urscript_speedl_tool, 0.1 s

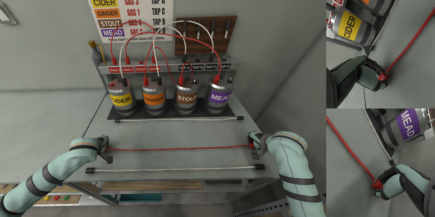R 402 526 283, 26 96 0, -1 0 100, 17, tips 13 23 104, 17 53 105, 4 53 105. L -293 525 274, -26 96 0, 0 0 -100, 18, tips 13 -25 104, 17 -55 105, 3 -55 105. Base. Head 0 32. Camera 541, -2 70 72, 100 3 0

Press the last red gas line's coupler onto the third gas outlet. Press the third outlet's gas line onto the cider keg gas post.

speedl(in_tool([0.000, 0.000, 0.000, 0.00, 0.00, 0.00]), a=5) # right
rq_move(248) # right
set_thumb([0.000, 0.000, 0.000]) # right
set_index([0.000, 0.000, 0.000]) # right
set_middle([0.000, 0.000, 0.000]) # right
speedl(in_tool([0.000, 0.000, 0.000, 0.00, 0.00, 0.00]), a=5) # left
rq_move(245) # left
set_thumb([0.000, 0.000, 0.000]) # left
set_index([0.000, 0.000, 0.000]) # left
set_middle([0.000, 0.000, 0.000]) # left
set_base([0.000, 0.000, 0.00])
set_head([0.00, 0.00])
